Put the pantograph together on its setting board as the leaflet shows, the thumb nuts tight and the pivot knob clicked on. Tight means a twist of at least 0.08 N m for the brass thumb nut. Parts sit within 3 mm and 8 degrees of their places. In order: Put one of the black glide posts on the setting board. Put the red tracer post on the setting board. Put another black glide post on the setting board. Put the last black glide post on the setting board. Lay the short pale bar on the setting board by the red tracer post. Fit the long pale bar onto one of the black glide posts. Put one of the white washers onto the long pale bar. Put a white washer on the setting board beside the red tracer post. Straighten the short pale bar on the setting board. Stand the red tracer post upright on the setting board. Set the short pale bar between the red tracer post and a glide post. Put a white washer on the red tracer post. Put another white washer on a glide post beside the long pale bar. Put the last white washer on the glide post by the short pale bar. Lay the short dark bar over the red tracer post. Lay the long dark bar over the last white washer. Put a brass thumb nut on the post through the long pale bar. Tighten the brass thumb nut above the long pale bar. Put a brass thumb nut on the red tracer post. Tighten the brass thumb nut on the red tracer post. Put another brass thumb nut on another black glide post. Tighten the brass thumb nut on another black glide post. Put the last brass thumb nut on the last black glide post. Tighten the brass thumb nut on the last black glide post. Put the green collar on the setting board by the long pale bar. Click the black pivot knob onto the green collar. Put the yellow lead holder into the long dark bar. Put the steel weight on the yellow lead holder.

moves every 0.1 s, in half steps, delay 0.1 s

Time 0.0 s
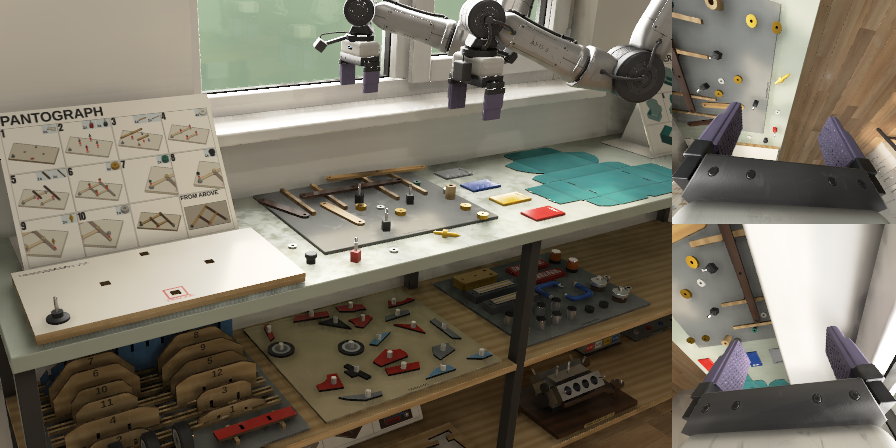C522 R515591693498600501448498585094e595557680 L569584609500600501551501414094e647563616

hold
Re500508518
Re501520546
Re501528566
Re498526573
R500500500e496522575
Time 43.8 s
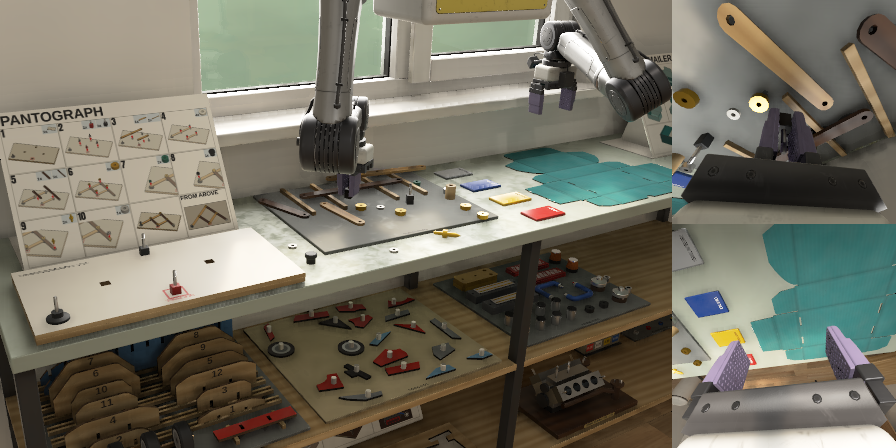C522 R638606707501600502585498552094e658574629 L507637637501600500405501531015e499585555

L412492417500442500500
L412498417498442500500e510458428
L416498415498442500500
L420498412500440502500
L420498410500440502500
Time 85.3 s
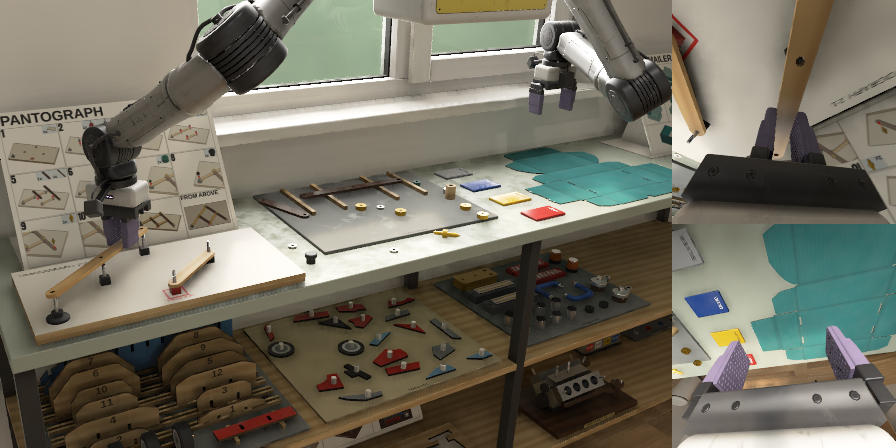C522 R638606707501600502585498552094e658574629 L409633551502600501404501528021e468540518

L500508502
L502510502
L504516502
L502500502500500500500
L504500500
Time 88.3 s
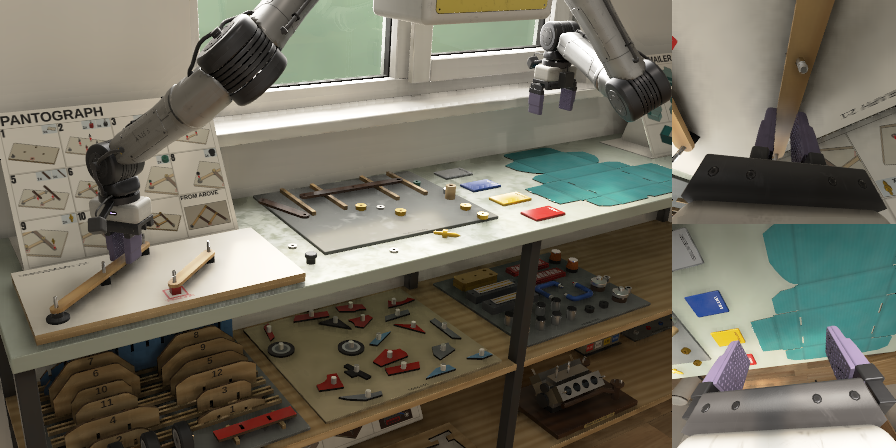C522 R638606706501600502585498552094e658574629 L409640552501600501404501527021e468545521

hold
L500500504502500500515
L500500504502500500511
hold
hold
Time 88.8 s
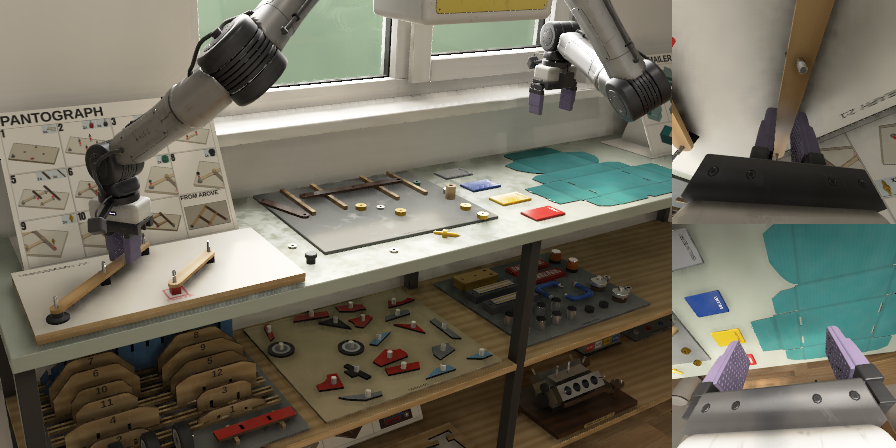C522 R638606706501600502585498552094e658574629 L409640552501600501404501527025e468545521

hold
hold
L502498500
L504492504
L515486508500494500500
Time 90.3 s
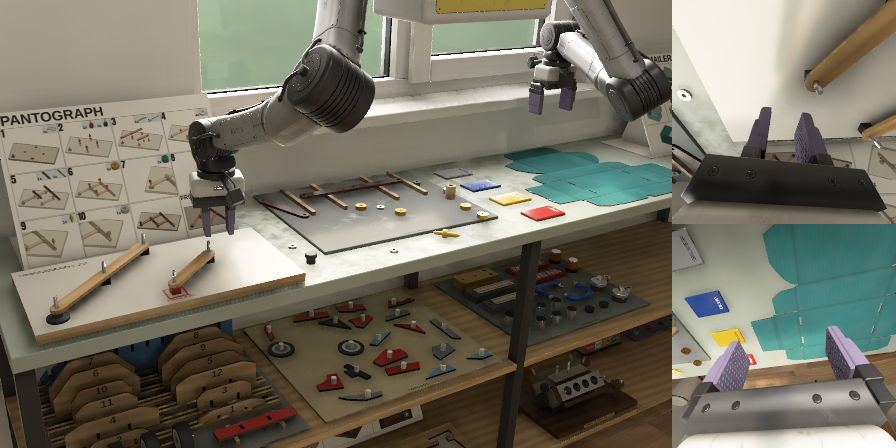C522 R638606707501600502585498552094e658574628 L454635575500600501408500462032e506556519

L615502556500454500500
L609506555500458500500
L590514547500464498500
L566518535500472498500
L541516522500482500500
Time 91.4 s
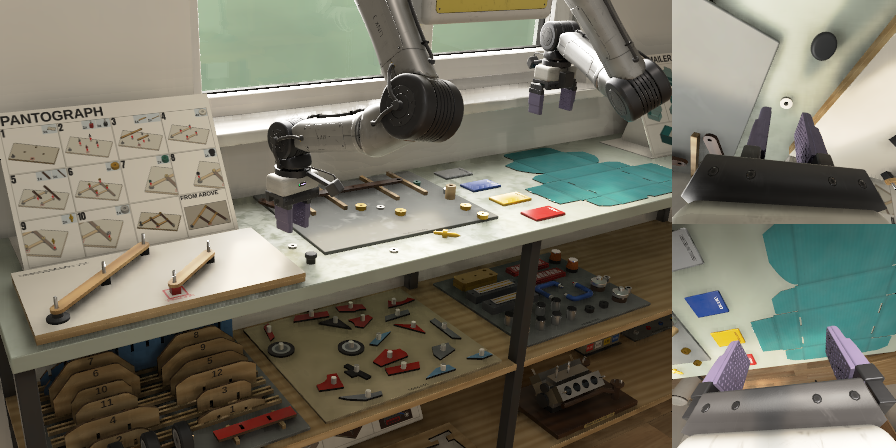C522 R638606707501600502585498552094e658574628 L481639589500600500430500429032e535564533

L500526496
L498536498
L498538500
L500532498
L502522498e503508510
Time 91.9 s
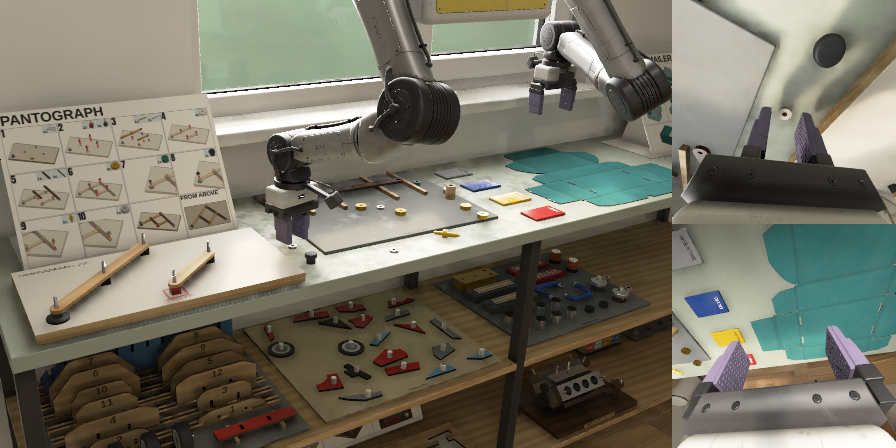C522 R638606707501600502585498552094e658574628 L481646588500600500430501429032e534566535

L500512498
L500506500
hold
L500500500
L500500500500500500468
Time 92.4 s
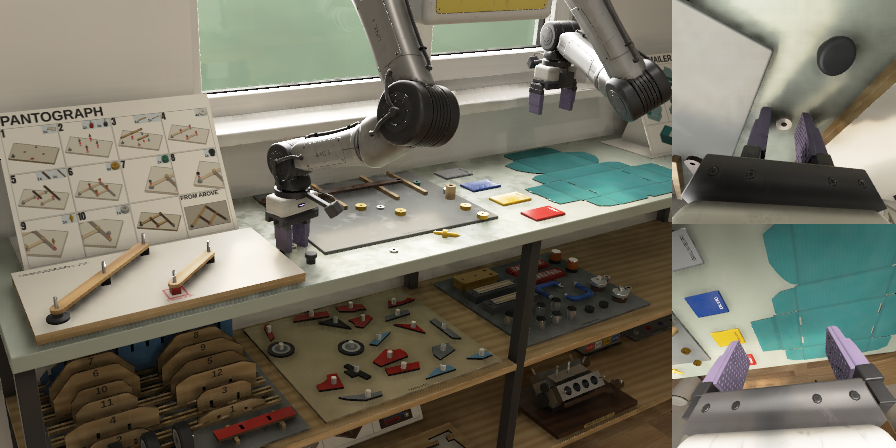C522 R638606707501600502585498552094e658574629 L481649588500600500430501429032e534567535

hold
hold
hold
hold
hold
hold
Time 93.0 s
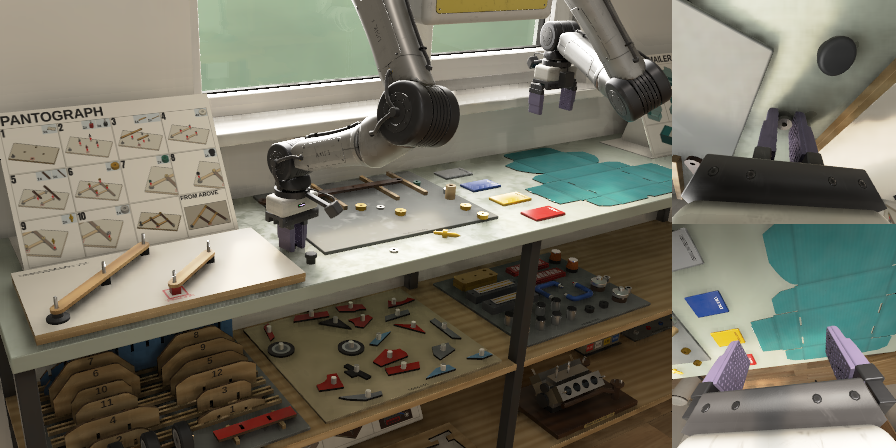C522 R638606707501600502585498552094e658574629 L481649588500600500430500429016e534567535

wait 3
L498492498500498500500
L493484493500494500500
L480468482500486500500
L465452474500476500500
L443438460500466500500
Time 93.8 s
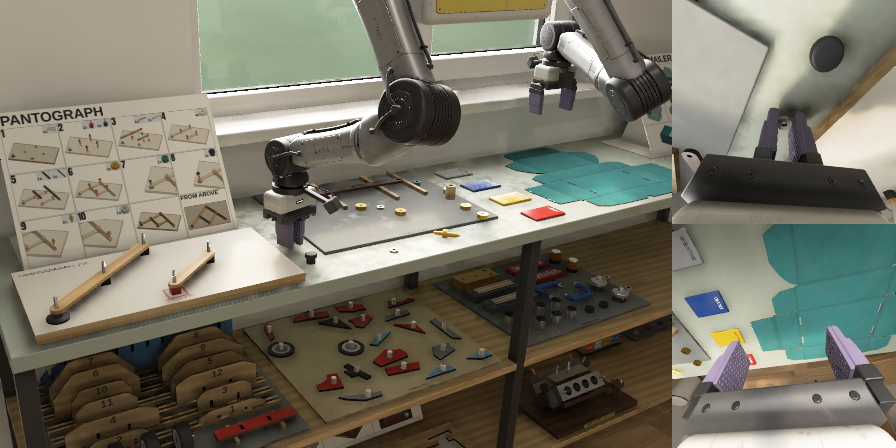C522 R638606707501600502585498552094e658574629 L478644585500600500435501424016e535565534

L424434450500458500500
L413442439500450500500
L408454434500446500500
L404470430500442500500
L400484428498440500500
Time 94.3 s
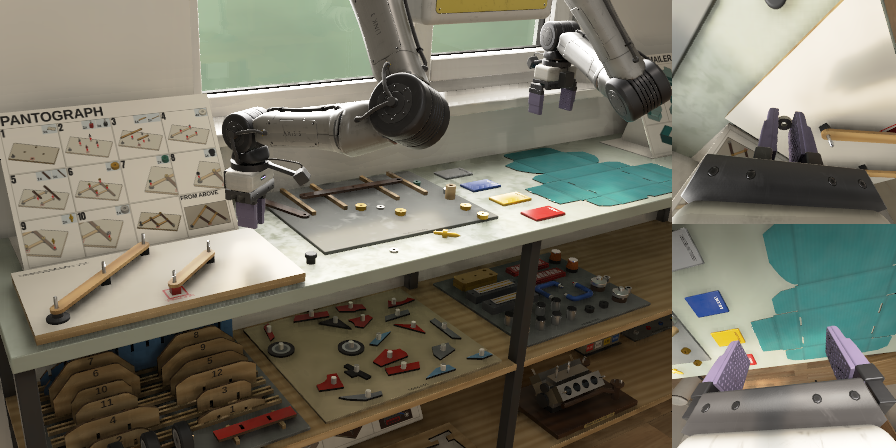C522 R638606707501600502585498552094e658574629 L457629570500600501472501404016e527566532

L397496427498438500500
L397502425500438500500
L395500427500438500500
L392498429498438500500
L392502431498440500500
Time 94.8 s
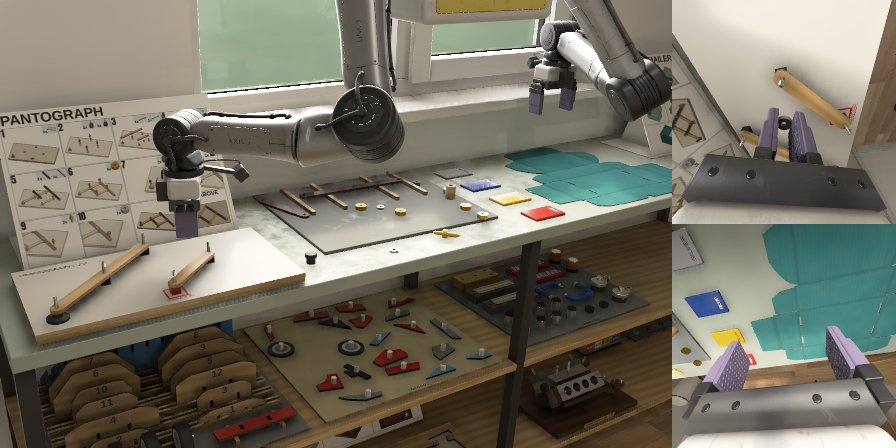C522 R638606706501600502585498552094e658574629 L431628551501600502528501404016e508573536

L396506433498440502500
L411510439498448502500
L426512448498458500500
L448512465498470500500
L468508479498482500500
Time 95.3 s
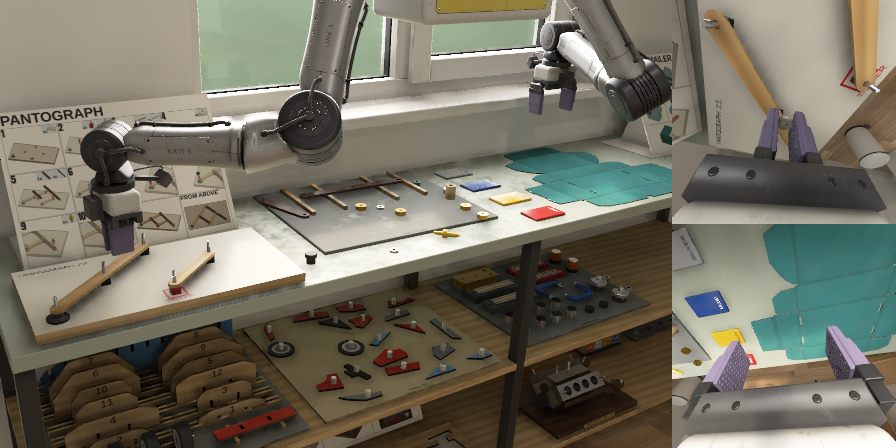C522 R638606707501600502585498552094e658574629 L407630535500600502568501427016e488575541

L485506492
L496502496498498500500
hold
hold
L500502502
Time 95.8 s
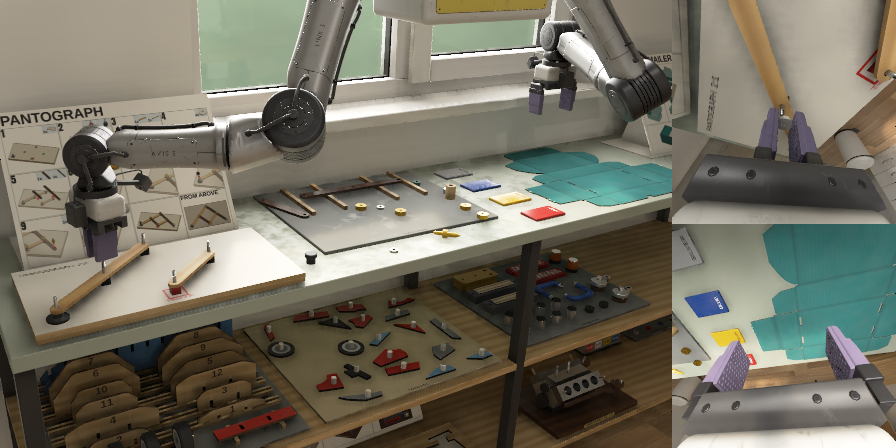C522 R638606707501600502585498552094e658574629 L404631533500600501572501431016e486574541

L500504504
L498508504
L498510502
L496508500
L498508498
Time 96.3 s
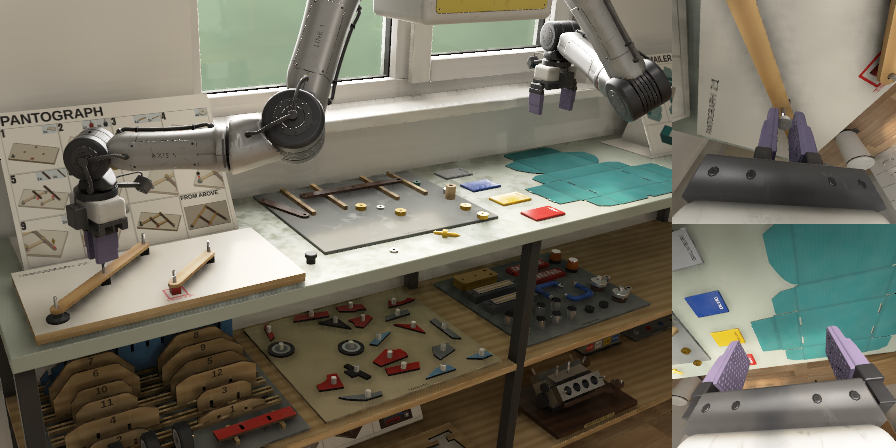C522 R638606707501600502585498552094e658574629 L404633534500600501572500431016e485575542

L498508496
L500508498
L500508502
L500510502498500500500
L500510500
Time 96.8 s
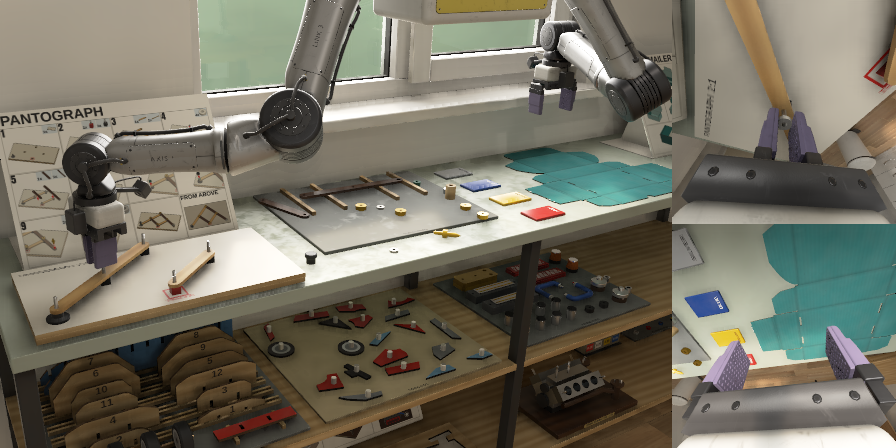C522 R638606707501600502585498552094e658574629 L404635534500600500572501431016e484575542

L500510500
L500510500
L502512500
L502512500
L500512500
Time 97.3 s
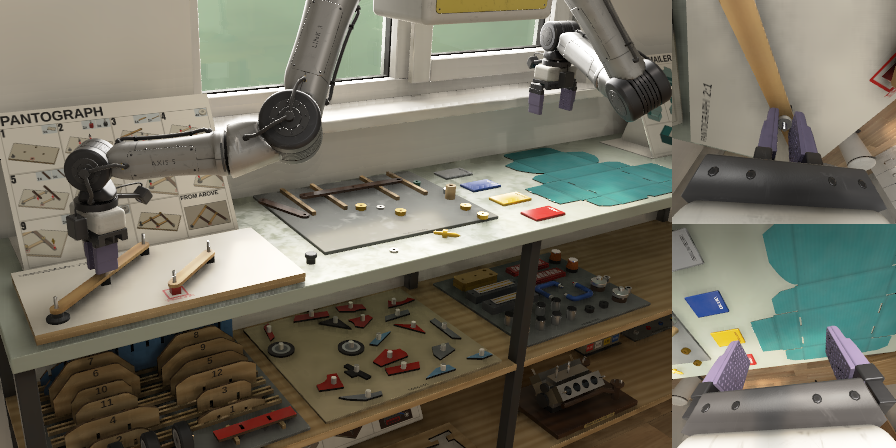C522 R638606707501600502585498552094e658574629 L404638534500600500572500431016e484575543

L498510500
hold
hold
L500500502
hold
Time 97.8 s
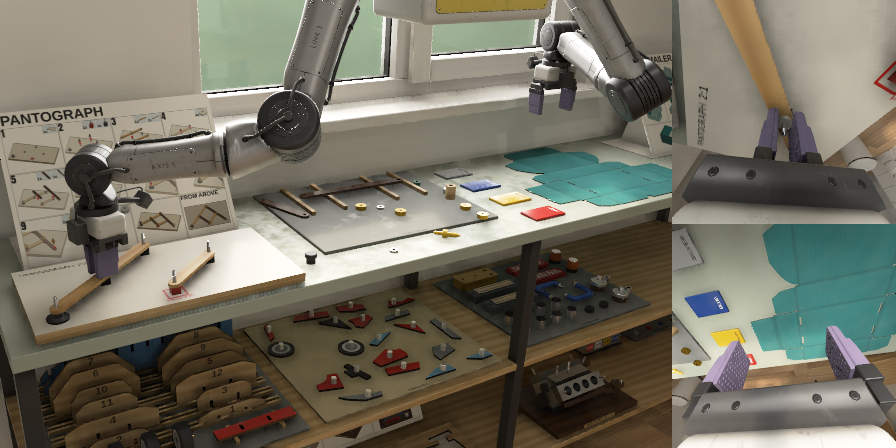C522 R638606707501600502585498552094e658574629 L404639534500600500572500431016e484576544

hold
hold
L500502500500500500515
L500502500500500500512
hold
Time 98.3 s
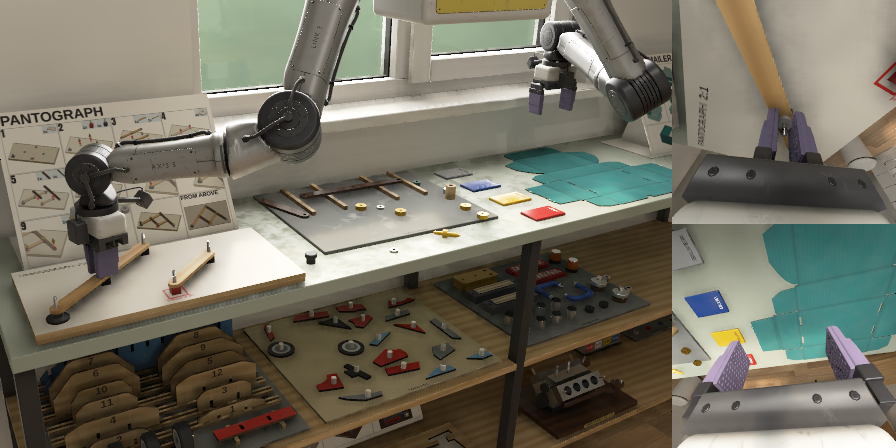C522 R638606707501600502585498552094e658574629 L404639534500600500572500431021e484576544

hold
L500500502500500500472
L502494504500502500500
L509484509500504500509
L517468524500508500500
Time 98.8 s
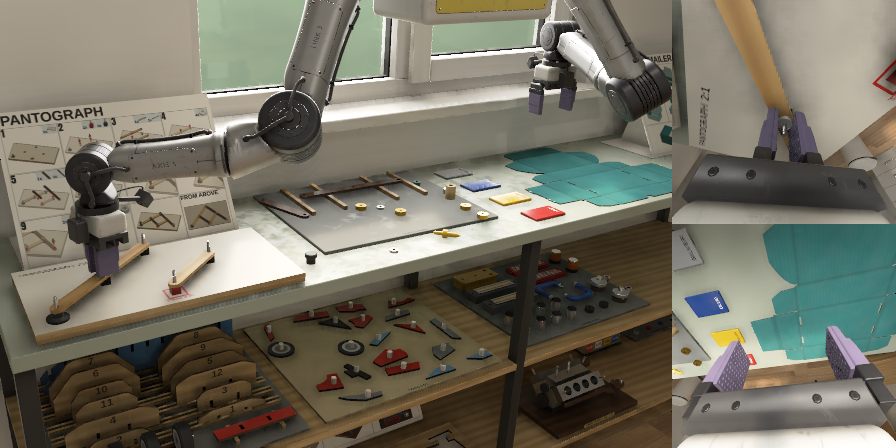C522 R638606706501600502585498552094e658574629 L404637534499600499571500430016e485576543

L529456545502514500500
L545454578502524500500
L556458592502530500500
L565468598500534498500
L570482603500538498500
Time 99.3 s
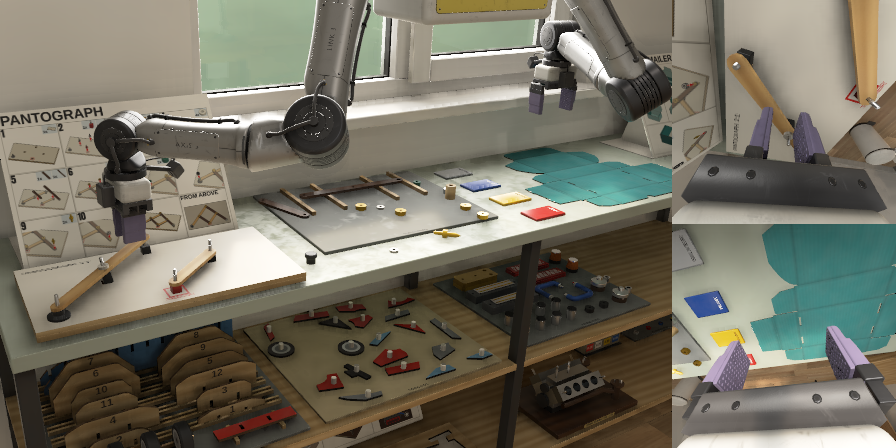C522 R638606706501600502585498552094e658574629 L416627553499600500555500416028e497577542

L576498608502540498500
L582506608502540498500
L580506604502540500500
L576502602502540500500
L574498603502540500500
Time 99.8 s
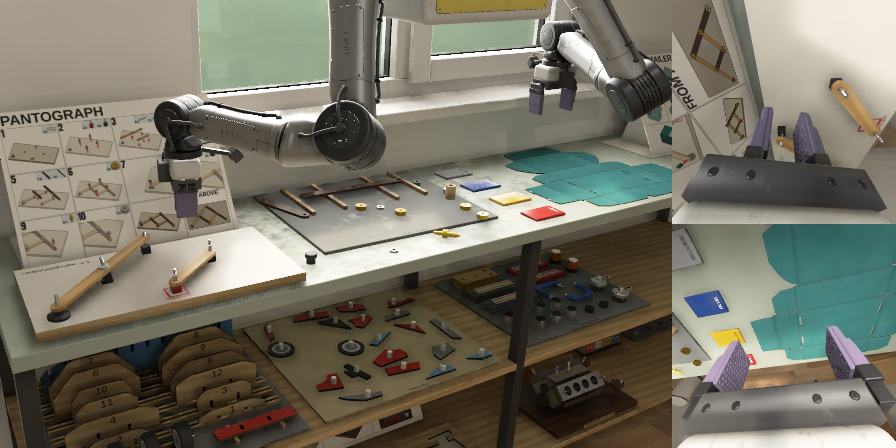C522 R638606707501600502585498552094e658574629 L435627580500600500522500402028e510579545

L573496601500540498500
L576498602500540498500
L574500607502538500500
L576500608502538500500
L578500610500540498500
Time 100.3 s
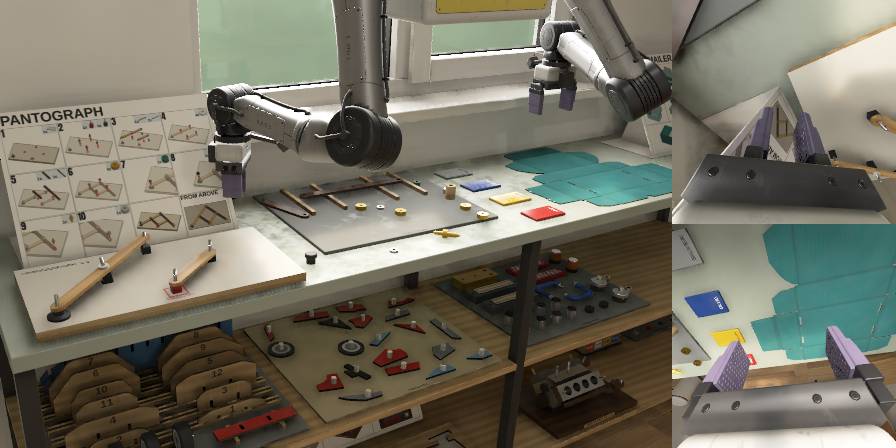C522 R638606707501600502585498552094e658574629 L455627608500600501487500401028e514582551

L578496608500540498500
L576492606502538500500
L578496604502538500500
L576502602500538498500
L562508592500532498500
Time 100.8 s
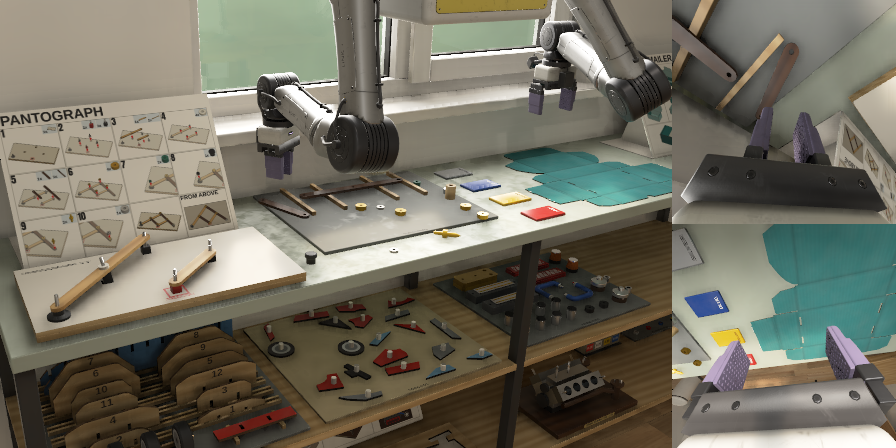C522 R638606706501600502585498552094e658574629 L476626636501600500453500412028e513588563

L548512575500526500500
L533512549502518500500
L521510528502512498500
L509506511
L502502504500500500500
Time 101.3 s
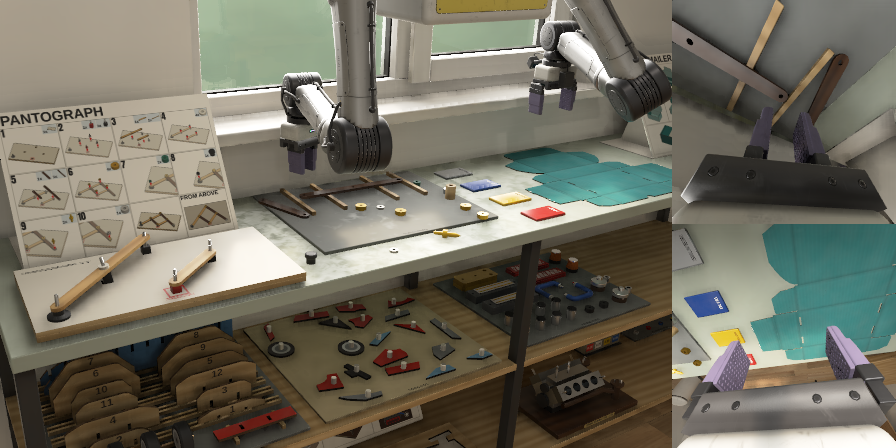C522 R638606707501600502585498552094e658574629 L484628648501600500440501420028e513590571

hold
hold
hold
Le456498485
Le415494473
Le394490473
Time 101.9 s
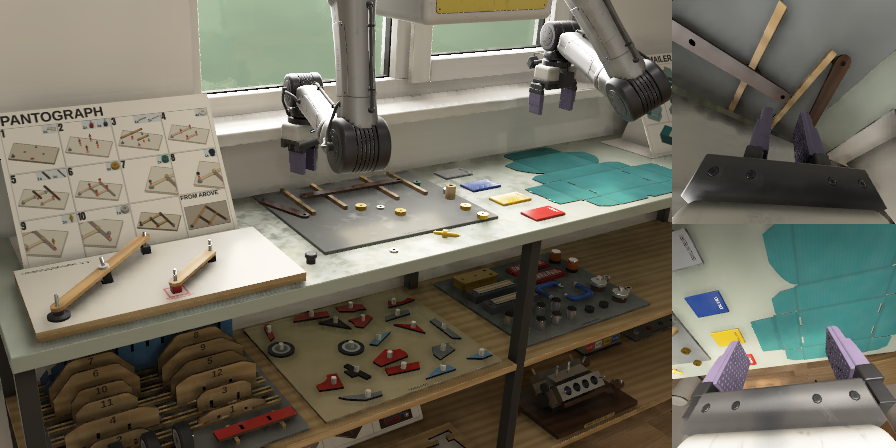C522 R638605707501600502585498552094e658574629 L484628648501600500440501420028e504590569

Le395486481
Le394482487
Le395476493
L498500500e398472501
Le400468507
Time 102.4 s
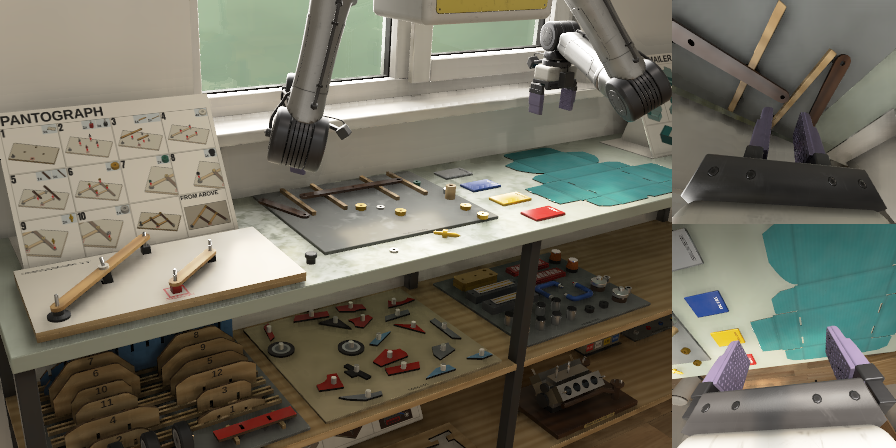C522 R638606707501600502585498552094e658574629 L484628648500600500440501420028e478584566

Le405466514
Le410464520
Le412462526
Le419460529
Le425458532
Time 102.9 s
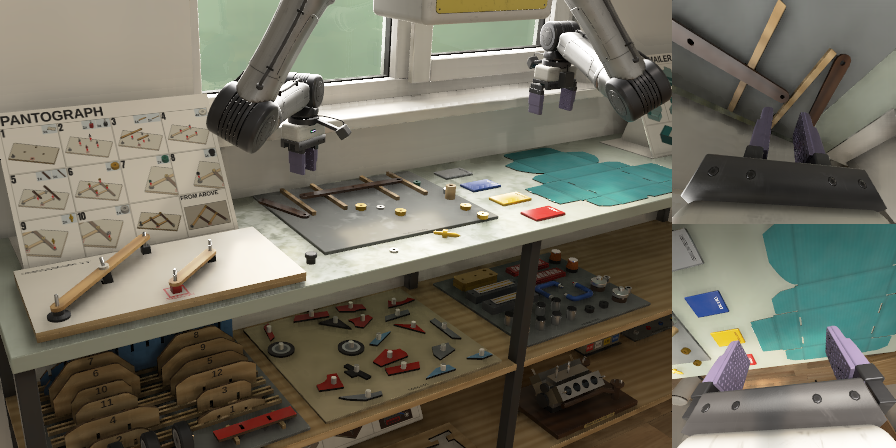C522 R638606707501600502585498552094e658574629 L484629648500600500441501420028e455575572

Le431456536
Le436456539
Le442458541
Le446458542
Le451458546
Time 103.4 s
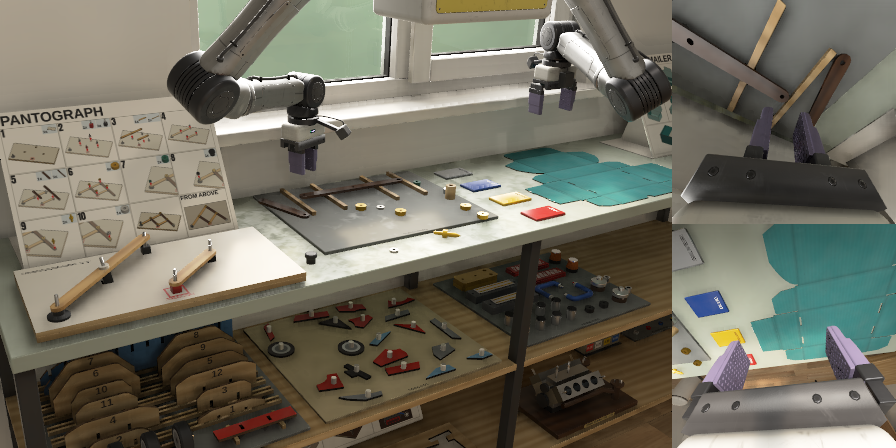C522 R638606707501600502585498552094e658574629 L484629648500600500441501420028e439564582

Le457458547
L500500500e461458547
Le465458550
Le467458552
Le472458553
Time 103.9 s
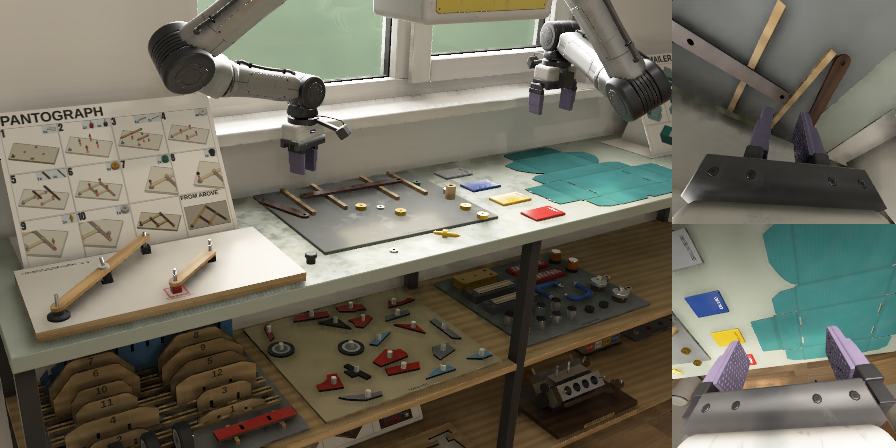C522 R638606707501600502585498552094e658574629 L484629648501600501441501420028e429553595

Le476458555
Le478456557
Le482458556
hold
hold
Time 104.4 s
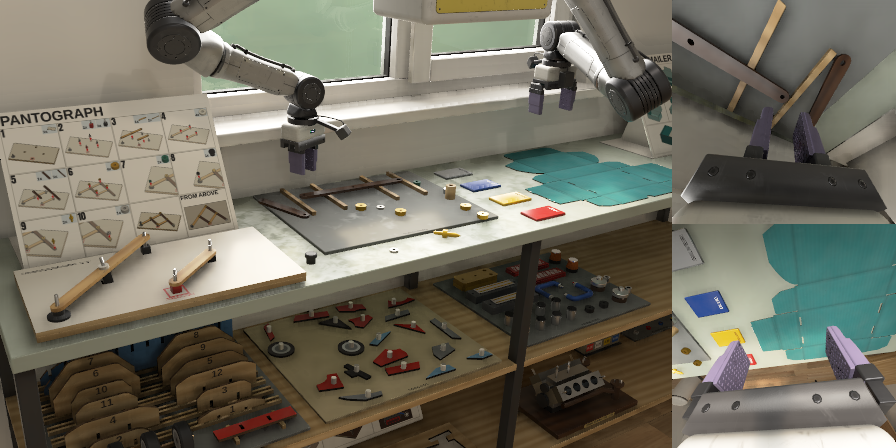C522 R638606707501600502585498552094e658574629 L484629648501600501440501420028e424544608

hold
hold
hold
L505496493500506500503e498496504
L514492482500512500500e498496502
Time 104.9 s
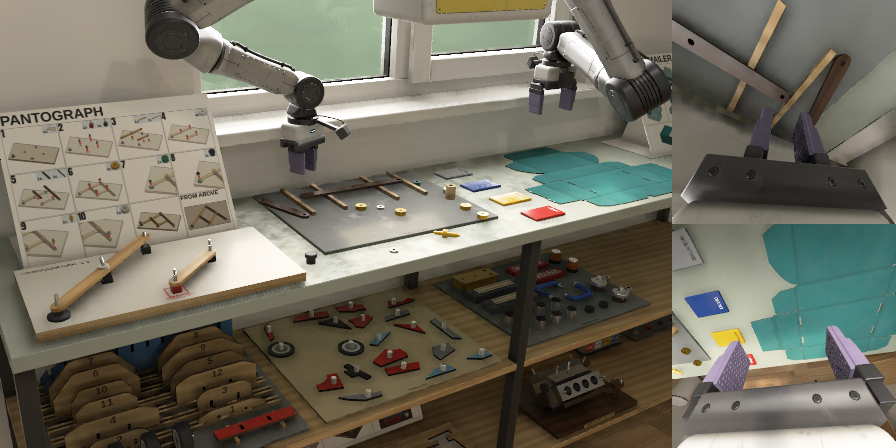C522 R638606707501600502585498552094e658574629 L484628648501600500440501420028e424543608

L528490465500524500500e500500498
L542490445500534500500e504508496
L555492430500548500500e506514499
L562494419500556500500e513522505
L567498412500562500500
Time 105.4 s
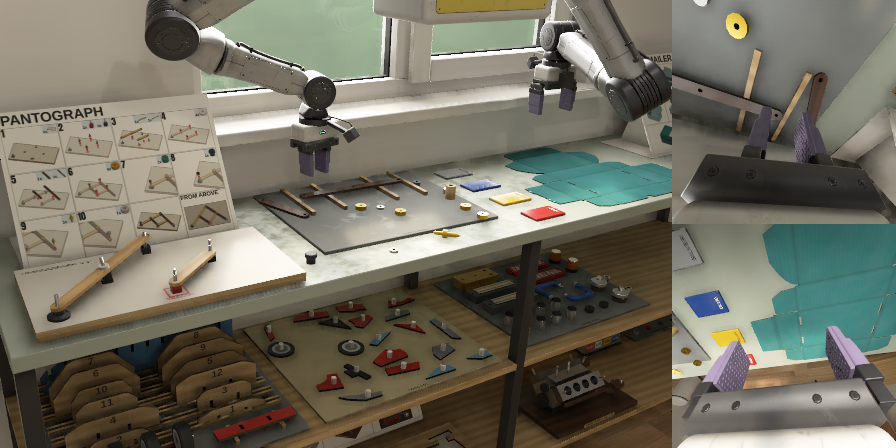C522 R638606706501600502585498552094e658574629 L494626635501600500419501442031e425546608

L572500408500562500500e529550487
L574498403498562500500e538564462
L572498402498562500500e543566449
L570502408500562500500e548564442
L569510414500560500500e553562448
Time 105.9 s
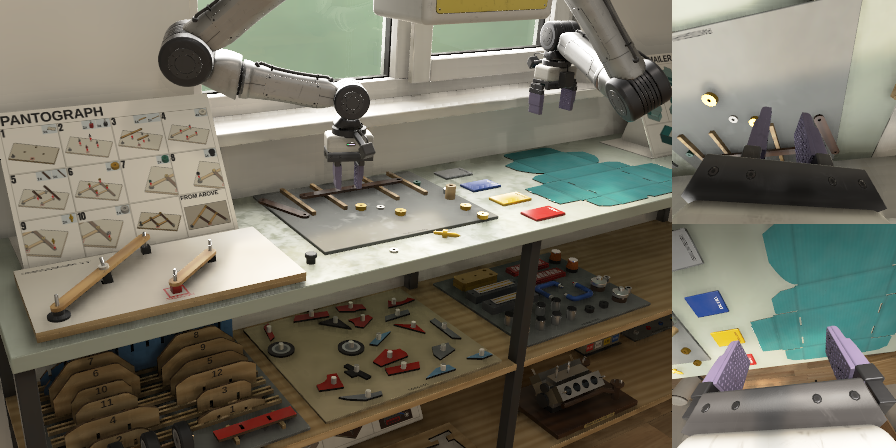C522 R638606706501600502585498552094e658574629 L513626611501600499400501495031e435561599

L567524416500556500500e557560448
L566538418500552500500e560556443
L556548427500544500500e555546450
L546548441500536500500e546532459
L528538463500526500500e531520474
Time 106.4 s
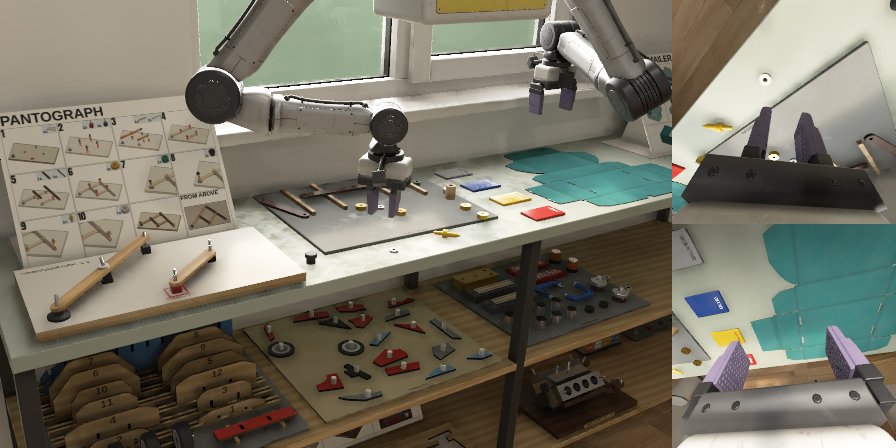C522 R638606706501600502585498552094e658574629 L530634590500600499408501540031e450574586

L518524478500516500500
L507512491
hold
hold
L500504498
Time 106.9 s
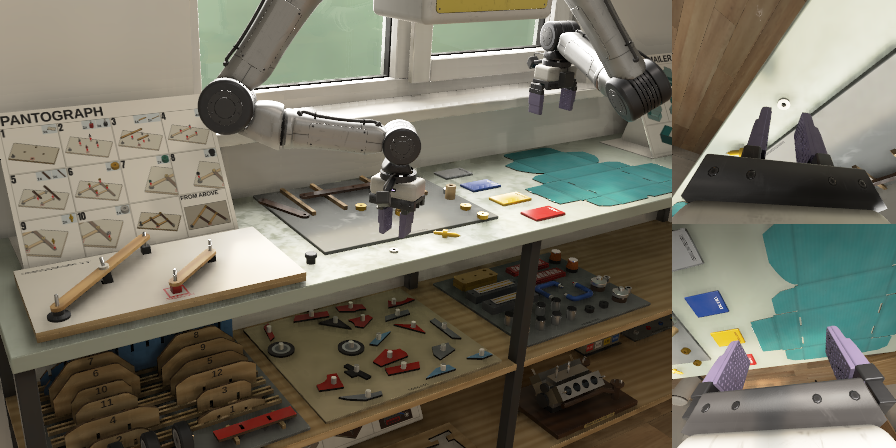C522 R638606707501600502585498552094e658574628 L533639586500600500413500549031e452576585

L500514498
L500526500498500498500
L500534500
L498536502
L500532500
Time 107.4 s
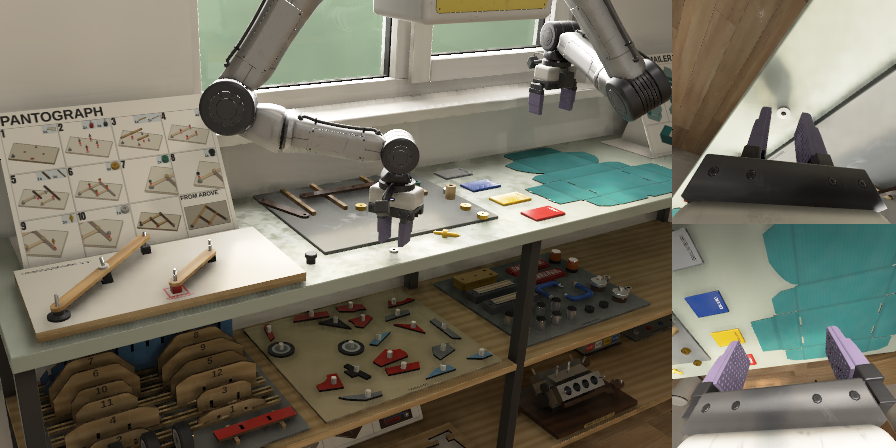C522 R638606707501600502585498552094e658574628 L533646586501600499413501549031e453577585

L500522500
L500514500
hold
hold
L500502500500500500469
hold
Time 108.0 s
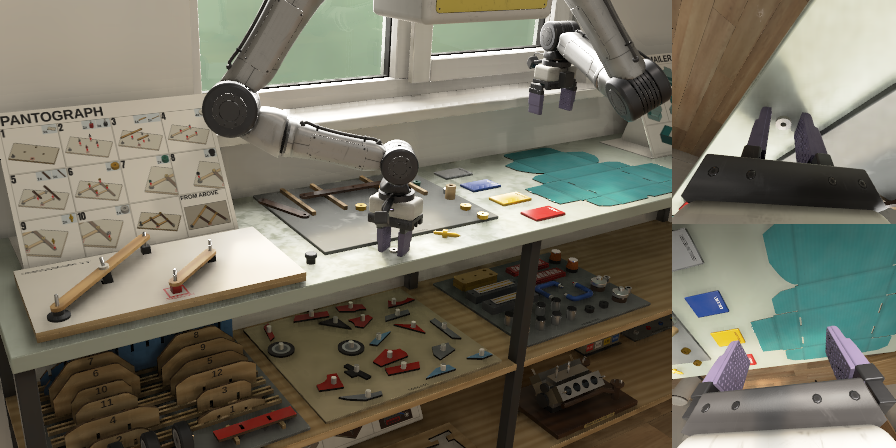C522 R638606707501600502585498552094e658574628 L533649586501600499413501549031e454577585

hold
hold
hold
hold
hold
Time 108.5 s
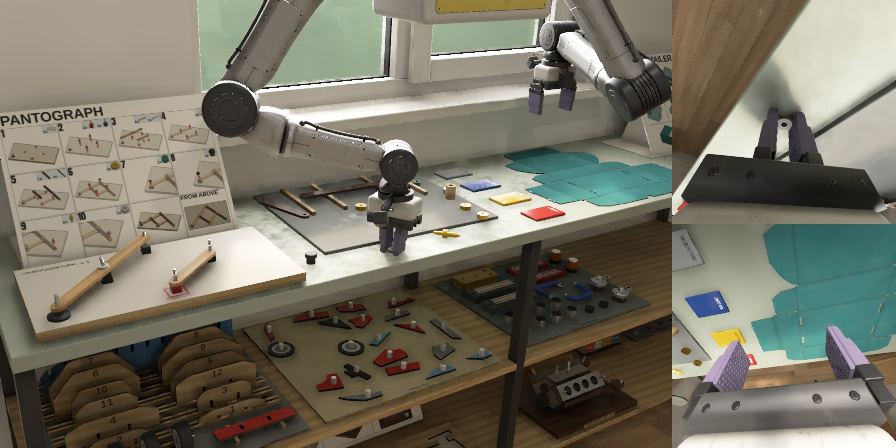C522 R637606707501600502585498552094e658574628 L532649586500600499413501549017e454577585

hold
L500494496500502500500
L493486491500506500500
L478470486500512500500e474480481
L460454480500520500500e460466464
L444440464500530500500e445446440
